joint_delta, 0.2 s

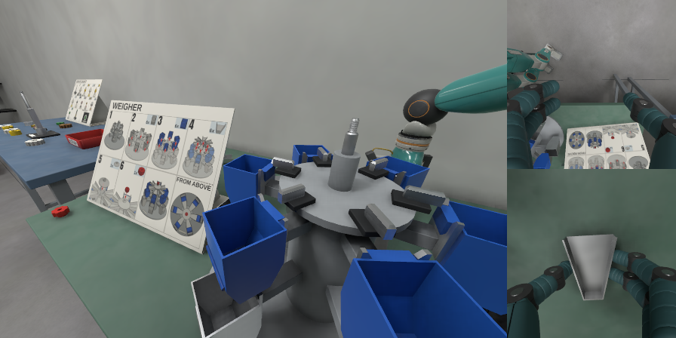R joints 56 76 -66 77 89 -66 48, 461 -491 31, 0 -1 -100, 82 -58 0, 41, tips 0 -30 146, 12 31 147, -12 27 147. L joints 112 114 -79 119 -64 102 68, 307 414 389, 0 0 -100, 80 60 0, 75, tips 0 47 145, 12 -45 147, -12 -45 147. Torso joints 472. Base. Head -18 26. Camera 195 -28 315, 86 -28 -44, -31 -95 0

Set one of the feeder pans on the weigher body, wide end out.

R500500500500500500500495t500504499i500497499m500496500 L500500500500500500500501t500500500i500500500m500500500 B500500500
